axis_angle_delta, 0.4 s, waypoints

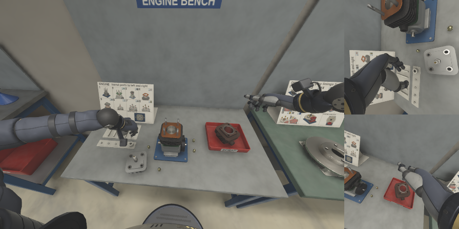R 478 -290 370, 0 39 -92, 100 0 0, 0, tips 64 96 80, 23 80 105, 5 84 111, -13 78 106, -31 68 91. L 457 275 186, 2 46 -89, -70 64 32, 36, tips 15 -21 125, 24 -72 125, 6 -72 125, -10 -40 66, -21 -39 60. Base. Head 5 46. Camera 130 6 702, 70 6 -72, 8 -100 0

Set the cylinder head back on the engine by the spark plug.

right position: 0.0 0.0 0.0; rotation: -0.47 0.86 0.18 0.2; thumb: -0.1 0.0 0.1; index: 0.0 -0.1 0.0; middle: 0.0 0.0 0.0; ring: 0.0 0.0 0.0; little: 0.0 -0.1 0.0
left position: -4.0 -2.2 -1.9; rotation: -0.51 -0.19 0.84 29.7; gripper: 3.6; thumb: 0.0 0.0 0.0; index: 0.0 0.0 0.0; middle: 0.0 0.1 0.0; ring: -0.1 0.0 0.0; little: 0.0 0.0 0.0
base: 0.0 0.0 0.0
